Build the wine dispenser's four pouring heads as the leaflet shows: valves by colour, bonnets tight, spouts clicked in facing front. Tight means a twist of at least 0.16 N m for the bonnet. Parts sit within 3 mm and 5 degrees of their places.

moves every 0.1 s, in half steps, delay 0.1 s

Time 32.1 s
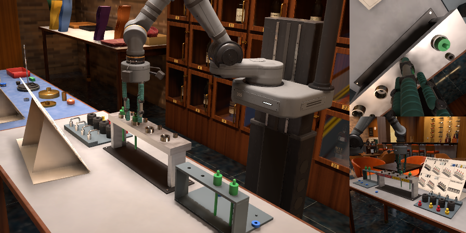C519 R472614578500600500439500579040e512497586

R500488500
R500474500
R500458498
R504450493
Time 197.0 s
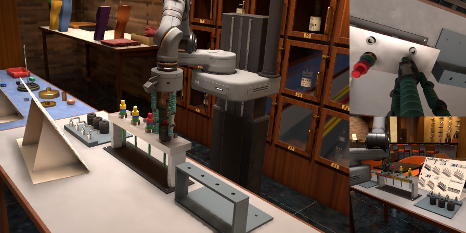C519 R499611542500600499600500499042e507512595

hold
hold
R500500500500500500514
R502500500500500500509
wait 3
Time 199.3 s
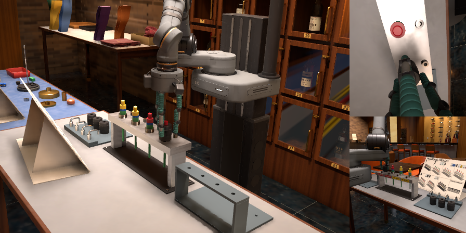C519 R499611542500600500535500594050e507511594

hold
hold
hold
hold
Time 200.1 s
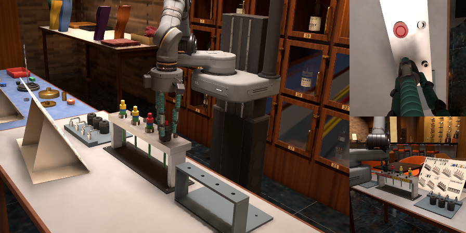C519 R499611542500600500533500594040e507511594

R502500500500516500500
R502500500500532500500
R502500500500550500500
R500500500500562498500
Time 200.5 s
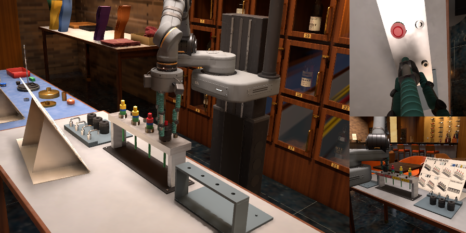C519 R499611542499600500539500592041e507511594

R500500500500570498500
R500500500500558500500
R500500500500552500490
R500500500500552500490
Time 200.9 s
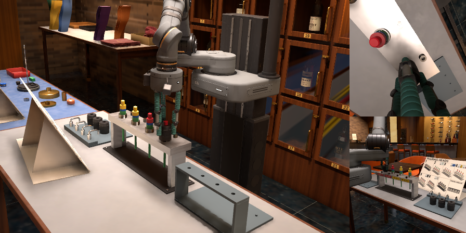C519 R499611542500600500574500568041e507511594

R500500500500554500490e499508504
R501500498500554500500
R500500498500542500500
R500500498500522500490
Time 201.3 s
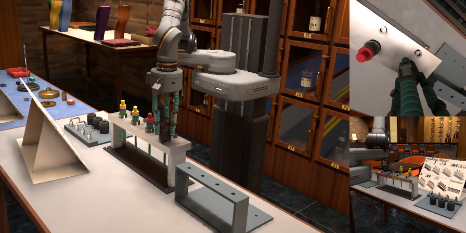C519 R499611542500600500593500537040e507512595

R501500498500512500490
hold
hold
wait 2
R502500500500504500514
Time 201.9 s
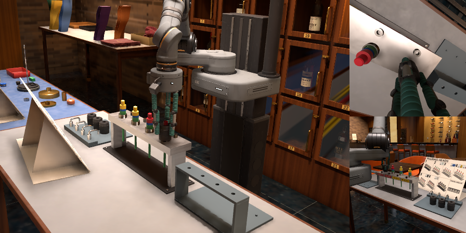C519 R499611542500600500594500534040e507512595

R501500498500504500512
hold
R498500500
hold
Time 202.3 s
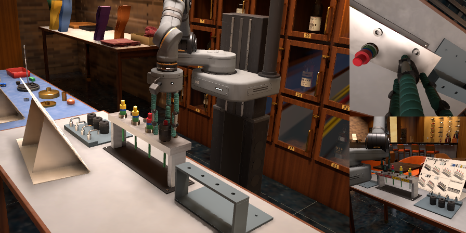C519 R499611542500600500594500533052e507512594

hold
hold
R500490500500498500500
R500476500500494500500
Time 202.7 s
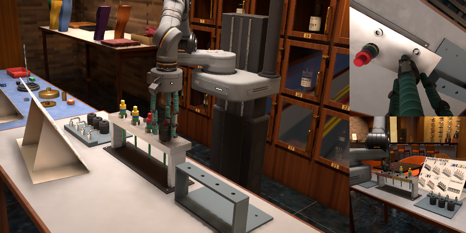C519 R499611542500600500595500533052e507512595

R502460501500490500500
R500448502500486500500
R497440505500486500500
R493444512500486500500
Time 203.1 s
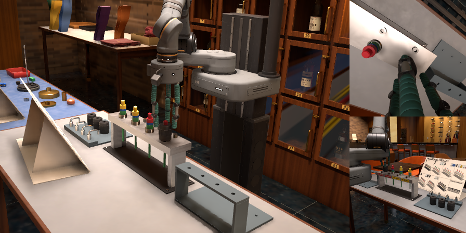C519 R499601542500600500592500540052e507507598

R476466535500480500500
R459492558502478500500
R448502573502476500500
R444502580500476500500
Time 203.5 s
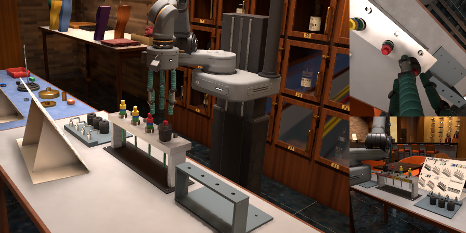C519 R494595549500600500586500552052e506503604

R447502583500476500500
R449504583500476500500
R444504582502476500500
R442502582502478500500
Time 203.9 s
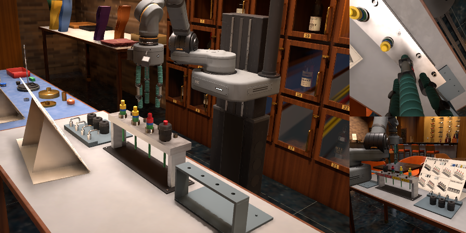C519 R482596567500600499574501567052e502499619

R440502581502478500500
R442502581502476500500
R444502582500476502500
R445502584500476502500
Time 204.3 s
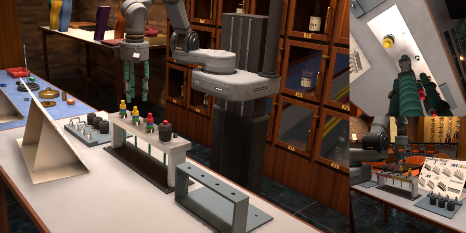C519 R468597588500600500559500581052e497496633

R444502582502476500500
R444502582502476500500e483506546
R444502580500476502500
R446500582500476502500
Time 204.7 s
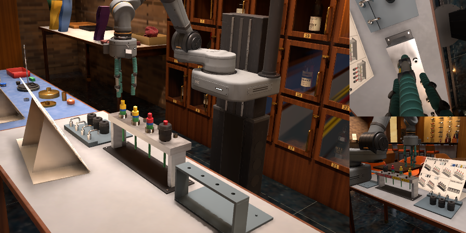C519 R455597606500600500543500590052e493497644

R448502579500476500500
R445504578502476500500
R444504582502476501500
R445504584500476502500
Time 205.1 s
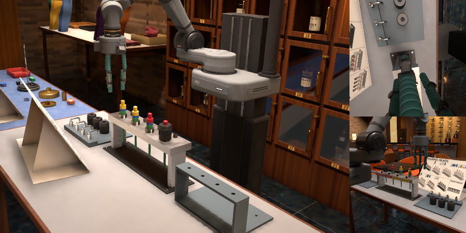C519 R445598621500600500528500596052e490497650

R448512581500474500500
R452526572500472500500
R465552550500476502500
R481576530500480502500
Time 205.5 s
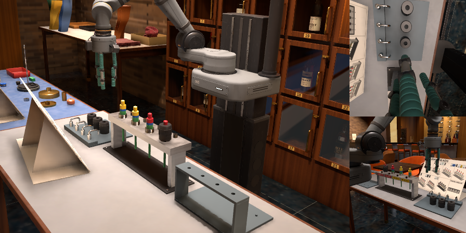C519 R433602640501600499506501600052e481502658

R493586512500484502500e471540501
R499586502500484502500e474542496
R501580498500484502500e475540492
R501576498500486502500
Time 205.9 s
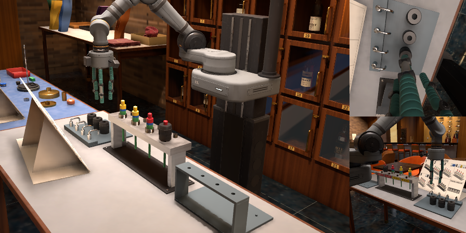C519 R431621643501600500493500600052e474511657

R501566498500490502500
R502556500
R502550500
R500546500
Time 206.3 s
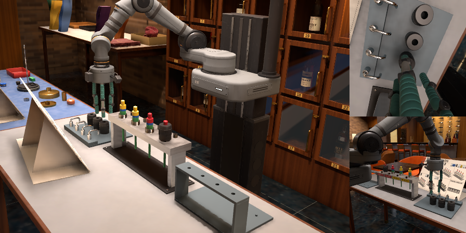C519 R431633643500600500487500599052e470517656

R498546500
R498544500
R500536500
R500524500
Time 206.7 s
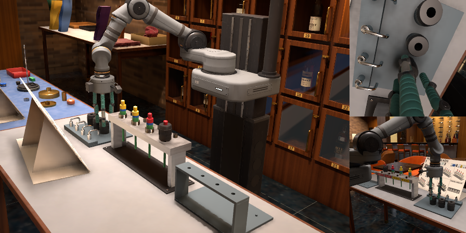C519 R431644643500600500487500599052e466524654

R500512500
hold
R500500500500498500500
hold
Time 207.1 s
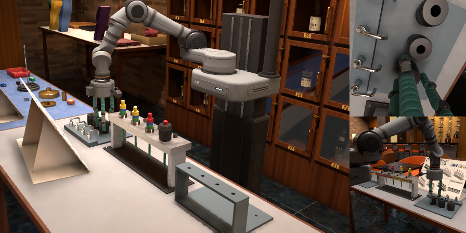C519 R431647643500600500487500599052e465526654

hold
R500502500
R502504500500500500484
hold
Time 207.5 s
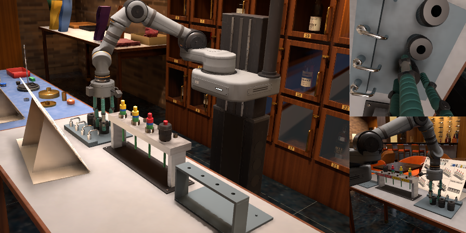C519 R431648643500600500486500599052e465526654

hold
hold
hold
hold
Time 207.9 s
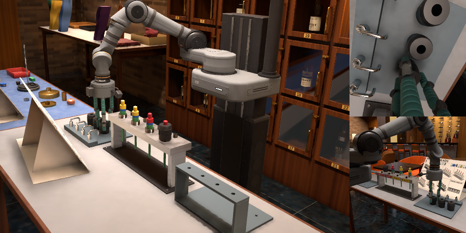C519 R432648643500600500486500599042e465526654

hold
R500500500500500500504
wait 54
R500490500
R500476500
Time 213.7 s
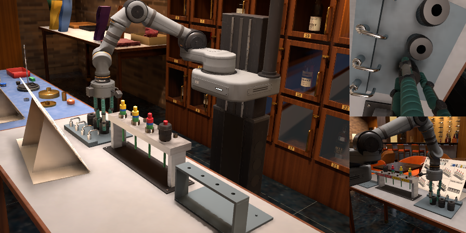C519 R432648643500600500486500599042e465526654

R499460502
R496450501
R498446499
R501444498500498500500
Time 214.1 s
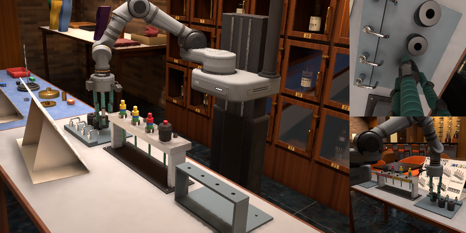C519 R431640643500600500486500599042e468521655

R501438498500482500500
R502432500500462498500
R500420500501448498500
R500410498502440500500
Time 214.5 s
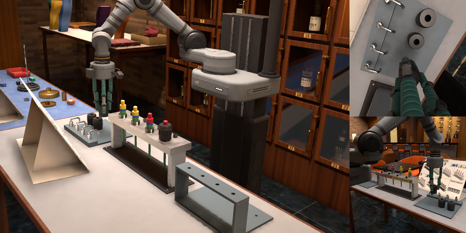C519 R432624643500600500467500595042e475510657

R500406498500436500500
R498406500500436498500
R501408496501436498500
R507416486502436500500
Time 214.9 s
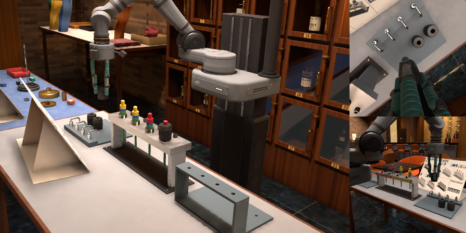C519 R431603643499600499427500569042e482501659

R519434470502436500500
R532456455501436498500e526488487
R541478440502436500500
R546494429500436500500
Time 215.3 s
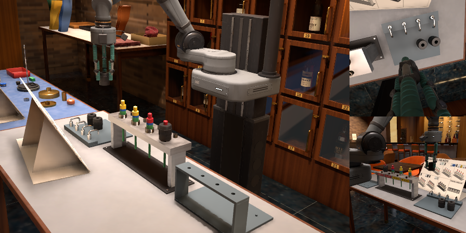C519 R436590635499600500404499526042e489497656

R552498421500436498500
R553498417500436498500
R553498417500436498500
R555498416500438498500
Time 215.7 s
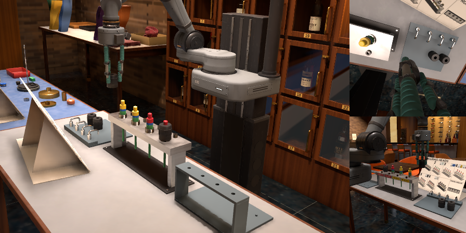C519 R446590620499600500401499484042e493495651

R557498414500438500500
R556500412500438500500
R557500416500436498500
R556500418500436498500
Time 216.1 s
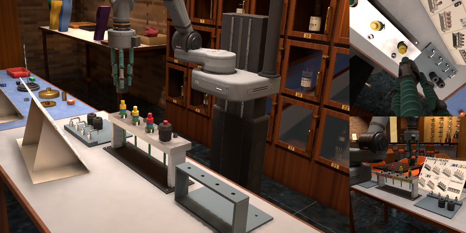C519 R460589599500600501424500435042e497494639

R556500418498438500500
R554498418498438500500
R553496417500438498500
R553496417500438498500
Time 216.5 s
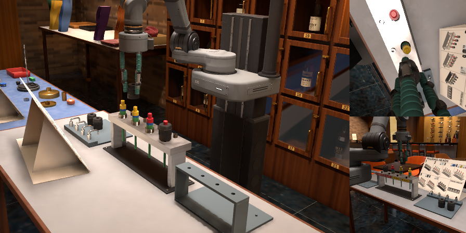C519 R471589583499600500458500409042e499495631

R548498420500440500500e512516448
R544500427498444500500
R534500446498454499500
R522502464498462499500
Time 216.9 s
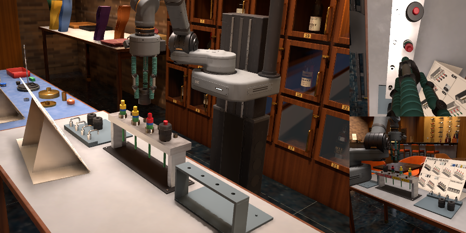C519 R482589566500600501503501400042e502498618

R512516481500462500500
R508530490500458500500
R505536495498456500500
R501536498498460500500
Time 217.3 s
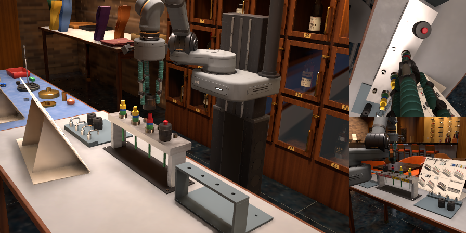C519 R485592560500600501533500406042e502499613

R500532500500476500500
R502532500500492500500
R500530500
R498528500
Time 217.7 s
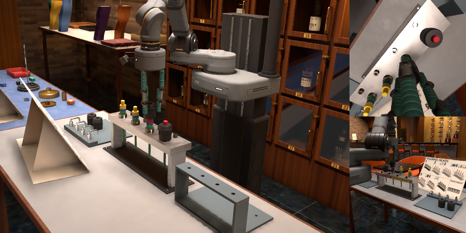C519 R486600560500600500551500414042e502502611

R500524500
R500520500
R500512500
hold
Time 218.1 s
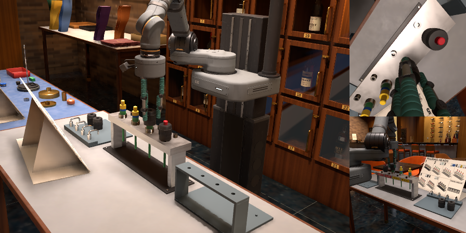C519 R485606560500600500551500414042e501504609

hold
R500500500
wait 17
R500502502
R501504504
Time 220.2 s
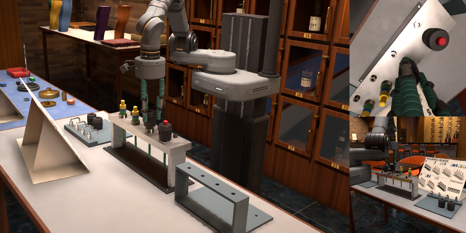C519 R485606560500600500551500414042e501504609

R501506504
R499508502
R499508502
R500508500
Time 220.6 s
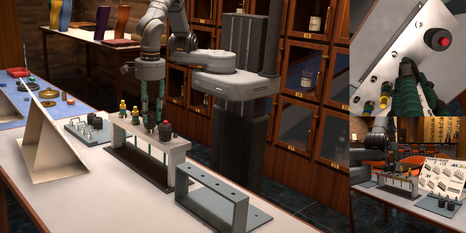C519 R485607560500600500551500414042e501504609

R500510500
R500510500
R500510500
R500508502
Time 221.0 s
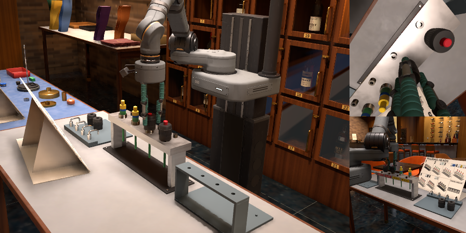C519 R485610560500600499551500414042e501505609

hold
hold
R500506502502522500500
R500506502502546500500
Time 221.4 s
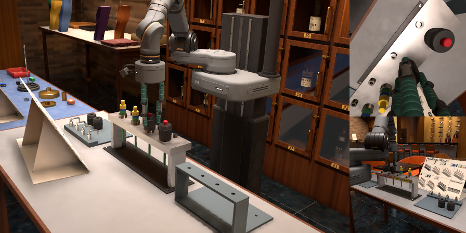C519 R485610560500600499549500413042e501505608

R500506502502572500500e501508504
R500506502502592500500e501510504
R500506502500602500500e500510502
R500506502500606500500
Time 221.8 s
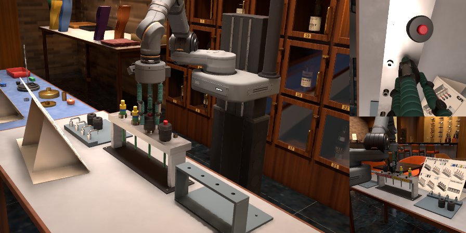C519 R485610560500600500493499400042e501506609

R500506502500606498500
R500504502501604498500
R500504502501604498500
R500504502500604498500
